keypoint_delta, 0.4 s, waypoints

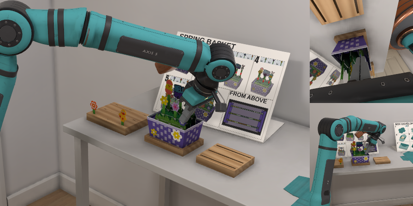R 107 624 1397, -36 88 31, -64 1 -77, 0. Camera 735, 1 38 92, 100 -3 0

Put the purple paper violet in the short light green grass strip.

R500500500509500512490501489
